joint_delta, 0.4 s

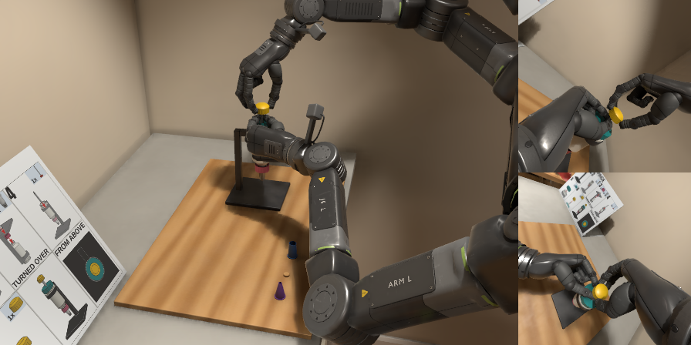R joints 118 45 -103 82 111 -59 -11, 588 -196 242, -1 -1 -100, 71 71 -1, 24, tips 14 26 124, 24 65 126, 6 64 125, -10 43 56, -22 42 51. L joints 53 -1 -61 89 -27 -48 151, 585 -189 212, 47 -89 0, -89 -47 0, 0, tips 15 -37 124, 17 -54 126, 6 -45 63, -10 -43 56, -22 -41 51. Torso joints 226. Base. Camera 154 815 700, 35 -80 -49, -92 -40 -1

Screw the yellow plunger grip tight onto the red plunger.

R564497426572383536776485t503514497i499492498m500495498r500500500l500500500 L502499500500501499499501t503474489i505527486m500500500r500500500l501501500 T499 B500500500
